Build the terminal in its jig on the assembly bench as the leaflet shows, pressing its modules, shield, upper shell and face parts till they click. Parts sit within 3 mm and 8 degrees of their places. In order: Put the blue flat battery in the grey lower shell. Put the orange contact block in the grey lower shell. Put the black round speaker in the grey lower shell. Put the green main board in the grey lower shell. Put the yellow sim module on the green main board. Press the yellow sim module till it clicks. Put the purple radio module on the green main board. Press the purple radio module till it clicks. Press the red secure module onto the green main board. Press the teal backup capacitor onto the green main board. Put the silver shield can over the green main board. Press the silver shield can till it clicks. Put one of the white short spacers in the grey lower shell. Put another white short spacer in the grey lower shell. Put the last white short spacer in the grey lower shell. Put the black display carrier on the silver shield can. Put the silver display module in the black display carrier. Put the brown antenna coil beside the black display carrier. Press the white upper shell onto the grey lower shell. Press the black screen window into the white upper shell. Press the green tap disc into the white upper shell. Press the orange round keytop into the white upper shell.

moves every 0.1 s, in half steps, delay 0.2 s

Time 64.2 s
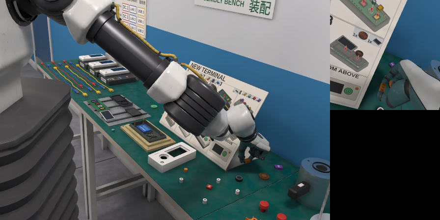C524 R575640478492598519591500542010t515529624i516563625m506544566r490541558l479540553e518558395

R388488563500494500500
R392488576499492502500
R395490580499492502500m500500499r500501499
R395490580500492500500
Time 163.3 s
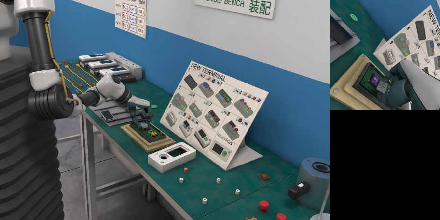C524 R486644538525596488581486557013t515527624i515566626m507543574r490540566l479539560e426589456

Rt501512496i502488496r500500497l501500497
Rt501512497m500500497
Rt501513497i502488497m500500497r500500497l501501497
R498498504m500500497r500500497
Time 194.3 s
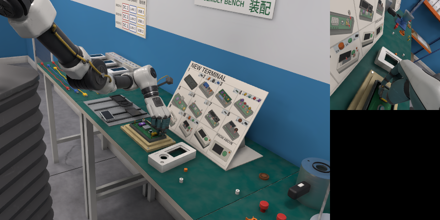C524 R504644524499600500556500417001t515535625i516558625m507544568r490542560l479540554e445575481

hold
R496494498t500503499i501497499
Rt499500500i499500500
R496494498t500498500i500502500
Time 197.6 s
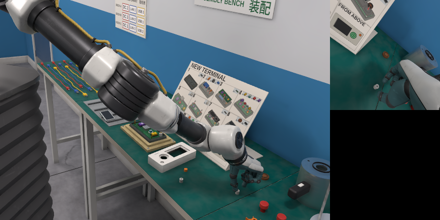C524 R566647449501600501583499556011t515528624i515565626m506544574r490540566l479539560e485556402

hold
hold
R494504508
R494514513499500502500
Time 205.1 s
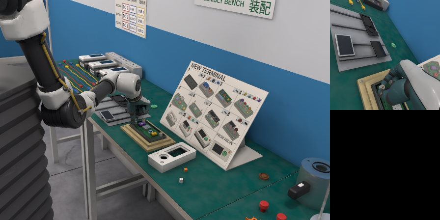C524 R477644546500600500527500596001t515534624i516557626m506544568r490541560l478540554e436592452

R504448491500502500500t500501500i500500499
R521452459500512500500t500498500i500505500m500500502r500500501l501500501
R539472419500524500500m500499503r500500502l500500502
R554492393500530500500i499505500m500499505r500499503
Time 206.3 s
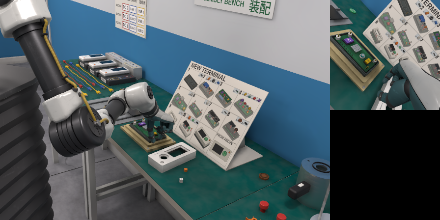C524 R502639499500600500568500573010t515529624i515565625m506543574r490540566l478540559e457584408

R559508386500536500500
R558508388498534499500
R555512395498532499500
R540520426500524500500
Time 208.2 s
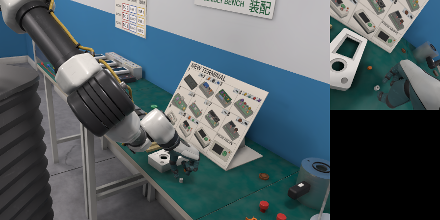C524 R523646461500600500591500541011t515528624i515565625m506543574r490540566l479539560e475557386

R497520507
R497522505
R498516504
R499508502
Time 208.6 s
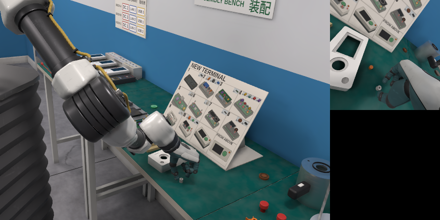C524 R523649462500600500591500541011t515528624i515565625m506543574r490540566l479539560e472561387

R499502502t500505500i500497500
R499500502
Ri500496500
Rt500504500i500496500
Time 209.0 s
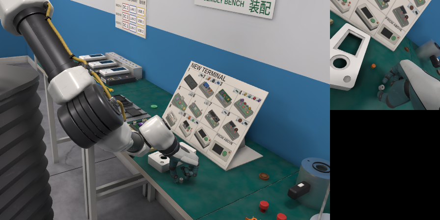C524 R523652462500600500591500541010t515529624i515565625m506543574r490540566l479539560e469565388

Rt500504500i500496500
Rt500504500i501496500
Rt500504500i501496500
Rt500501500i500499500
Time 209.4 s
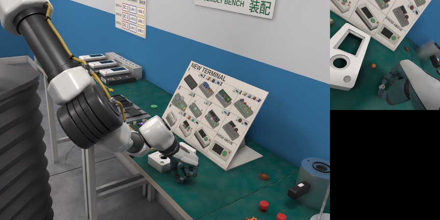C524 R523652462500600500591500541002t515534624i516560625m506543574r490540566l479539560e469565388

R497494501t500505498i500496498m500500498r500500498l500500498
R497484501m500500497r500500497l500500497
R497466505500502500500t501507498i501494498m500500497
R495450515500506500500i501495499m500500497r500500497l500500498
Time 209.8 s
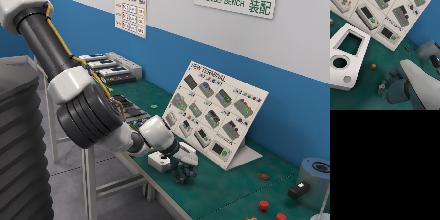C524 R523652462500600500591500541001t515535625i516559625m506543574r490540566l479539559e469564388

R479452545500524500500m500500497l500501498
R463460580500542500500m500500497r500501498
R450472605500552500500
R446476614498556499500
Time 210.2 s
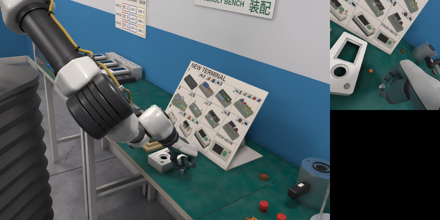C524 R521644466500600500594500535000t515536624i516559625m507543570r490540562l479539556e473560388

R445480616497558501500t500505499m500501499r499501499l500501499
R444482617499560502500
R445482616499558502500
R446482614500558500500
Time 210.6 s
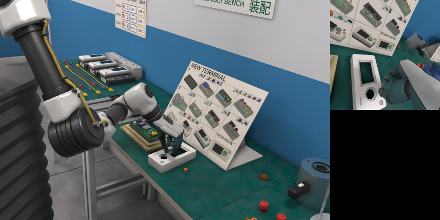C524 R511639487500600500600500496000t515536624i516559625m507544568r490541561l478540555e453587413

R447480610498556499500
R452484599498552499500
R466502568500534500500
R482520534500518500500
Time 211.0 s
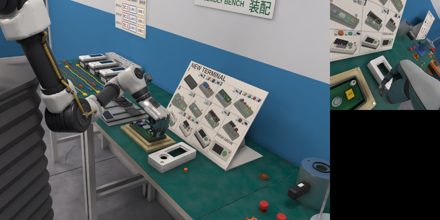C524 R500636510500600500590500456000t515536625i516558625m507544568r490541560l478541554e439592450

R492520507
hold
hold
hold
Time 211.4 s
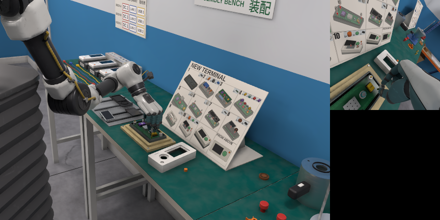C524 R496638520500600499581500441000t515536625i516558625m507544568r490541560l478541554e436588464

hold
Rt502506498
hold
R499496497
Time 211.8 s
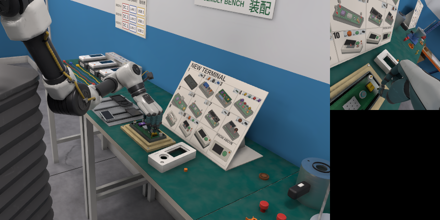C524 R496639520500600500581500442000t515536625i516558625m507544568r490541560l478541554e436588464

hold
hold
hold
R497502492
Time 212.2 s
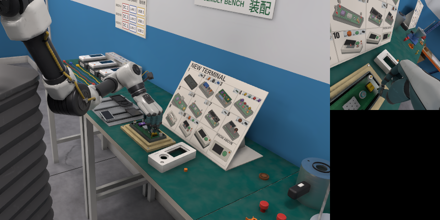C524 R496639519500600500581500442000t516537624i516559625m507544568r490541560l478541554e436588463

R496506489
R496504489
hold
hold
hold
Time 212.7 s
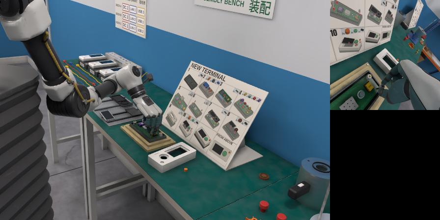C524 R495640518500600500581500442000t516537624i516559625m507544568r490541560l478541554e436589462

hold
R497498501
R497500501t500505499
R497504501
R497508501
R498510499
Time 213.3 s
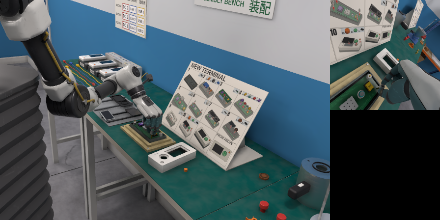C524 R495640518500600500581500442000t516536624i516559625m507544568r490541560l478541554e436589462

R498510499
R498508499
R498508499
R498506499
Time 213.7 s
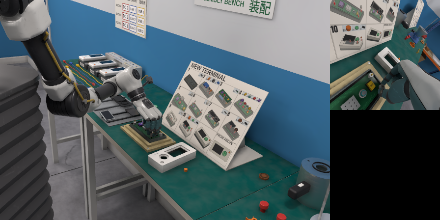C524 R495643518500600500581500442000t516536625i516558625m507544568r490541560l478541554e436589462

hold
hold
R499498497t500505499i500496499
R499496497t500502500i500499500
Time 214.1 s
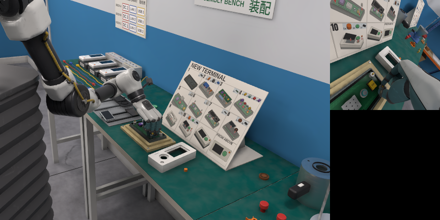C524 R495644518500600500581500442000t516536625i516558625m507544568r490541560l478541554e436589463

R498494499t500499500i500501500
R498492499t500497500i500504500
R498482499t500495500i499506500
R498470499t500495499i499506500m500500502r500500502l500499502
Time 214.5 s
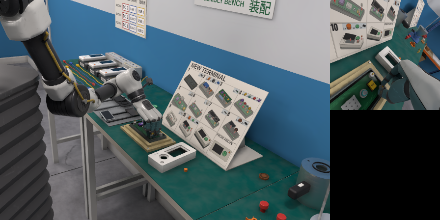C524 R495644518500600500581500442002t515534625i516558625m507544568r490541560l478541554e436589462

R498466499i499503500l501498503
R498468499t500499499m500500502
R496480498m500500502r500500502l501499503
Rr500500502
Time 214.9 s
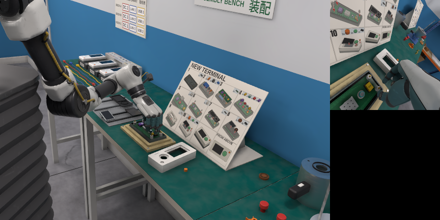C524 R495639518500600500581500442010t515529624i515564625m507544569r490541562l478539557e436589462

Rm500500502r500500502
Rm499500502r500500502l500500501
hold
R499496511502492501500t500497500i500503500m500500502r500499501
R498496528502476501500
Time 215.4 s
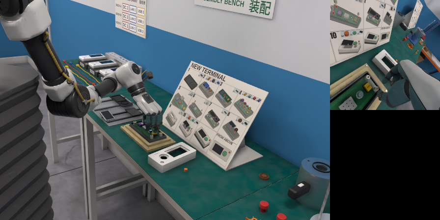C524 R495637518500600500581500442010t515530624i515564625m506544572r490541565l479539559e436589462

R496494551500452500500t500491500i500509500
R495494573500432500500m500499501
R497494589501418498500t500489500i500511500
R497496593503412499500t500491500i500509500
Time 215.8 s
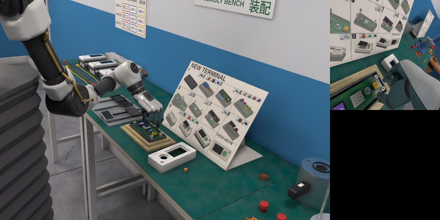C524 R495637526499600500593501462018t515524624i515570625m507544574r490540566l478539559e435589463

R496496595503412499500t500490500i500509500
R497494593503414499500t500490500i500509500
R497494582503424499500t500491500i500508500
R498494563503440499500t500493500i500507500
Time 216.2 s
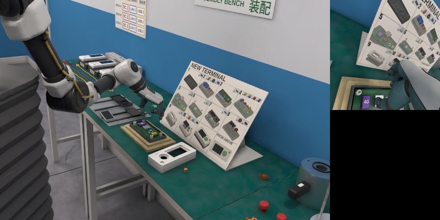C524 R495637545499600499598501521035t515512624i515582625m506543574r490540566l478539559e435587466

R498496539503462499500
R499494517503482499500
R499496502t500499500
hold
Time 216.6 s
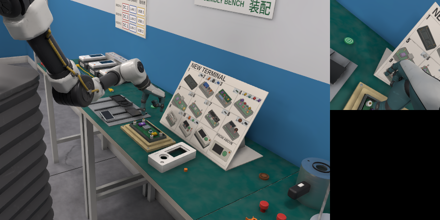C524 R494637556500600500583500555047t515504624i515590625m506543574r490540566l478539559e437584471

hold
hold
B504505500
B511513500
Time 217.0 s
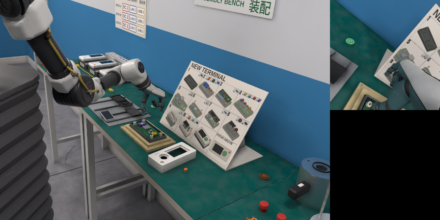C524 R495637556500600500583500556048t515503624i515590625m506543574r490540566l478539559e438584471

B519522500
B526530499
B533537499
B538543499
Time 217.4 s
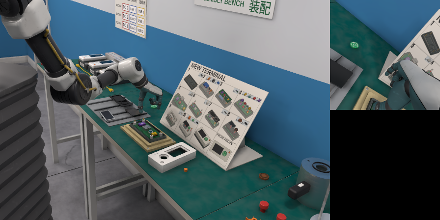C524 R490636563499600501583500556048t515503624i515590625m506543574r490540566l478539559e434584476

B541547500
B543549500
B544550499
B542548499
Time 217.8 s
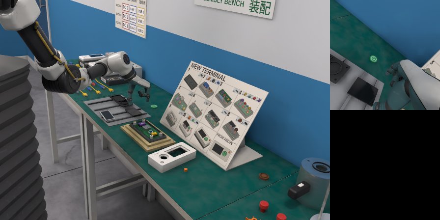C524 R476637584500600501583500556048t515503624i515590625m506543574r490540566l478539559e421584496

B539545499
B535541499
B530535500
B523526500
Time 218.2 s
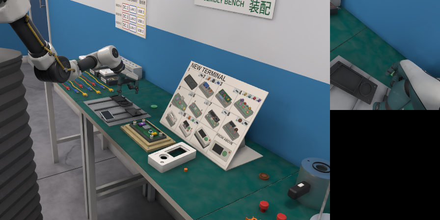C524 R462637607500600500583500555048t515503624i515590625m506543574r490540566l478539559e407584518

B516518500
B508509500
hold
hold
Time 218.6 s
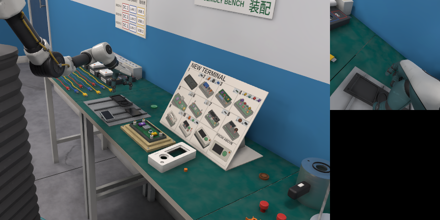C524 R454637618500600500583500555048t515503624i515590625m506543574r490540566l478539559e398585531

hold
hold
hold
hold
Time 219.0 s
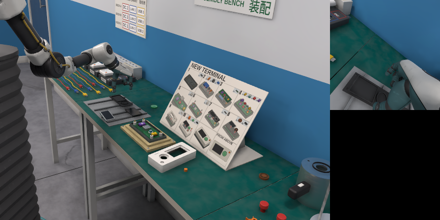C524 R455637617499600501583500555048t515503624i515590625m506543574r490540566l478539559e398585532

hold
hold
hold
hold
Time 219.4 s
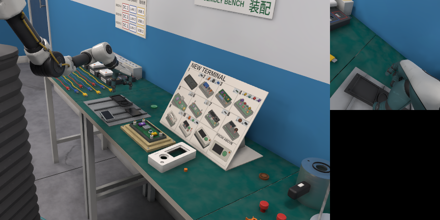C524 R455637618500600500583500555048t515503624i515590625m506543574r490540566l478539559e397584532

R491514496
R484530491498498499500
R484540491
R494536495
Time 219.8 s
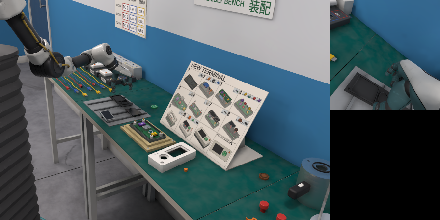C524 R454639617500600500583500556048t515503624i515590625m506543574r490540566l478539559e397585532

R496522498
R498506499
hold
hold
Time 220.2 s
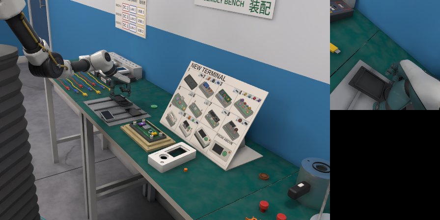C524 R453646616500600499583500556048t515503624i515590625m506543574r490540566l478539559e396585532

R496506500503500499500
R496516500
R496522500
R497516501
R498510499
